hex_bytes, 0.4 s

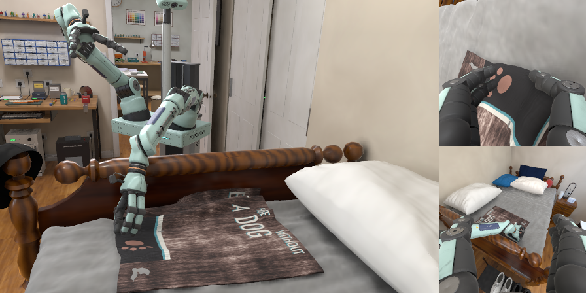R -429 76 1224, 63 39 -67, -73 0 -69, 152, tips 0 -92 177, 15 91 178, -15 91 178. L -276 599 909, -11 79 -60, -60 42 68, 65, tips 0 45 177, 15 -43 178, -15 -43 178. Camera 1526, 2 32 95, 100 -5 0

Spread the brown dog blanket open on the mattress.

8017FD8048008008000008008008008008008008008008008A074D66E7E47E27C88998007EC7F8800800800800800800
